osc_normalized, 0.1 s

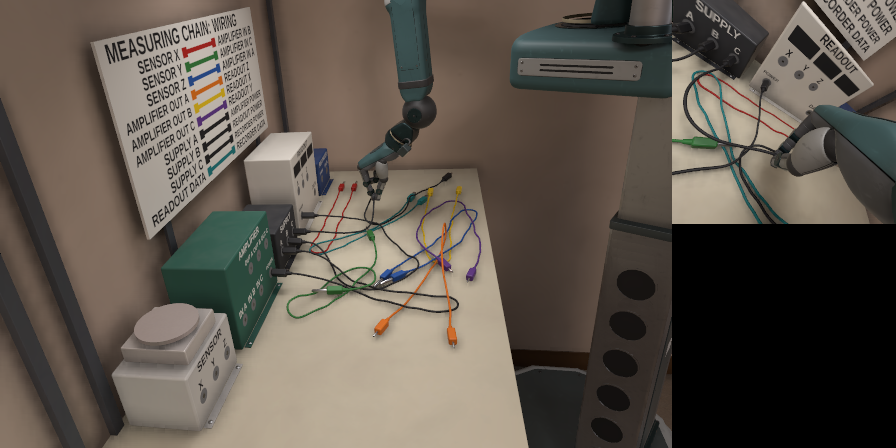R 484 135 71, -1 0 -100, 96 27 -1, 0, tips 15 42 124, 17 51 125, 6 45 63. Base. Camera -242 1036 567, 62 -65 -44, -75 -66 -9

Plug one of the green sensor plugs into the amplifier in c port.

[0.077, -0.045, -0.050, -0.003, -0.012, -0.027, 0.99, 0.000, 0.000, 0.000, 0.000, 0.000, 0.000, 0.000, 0.000, 0.000, 0.000, 0.000, 0.000]
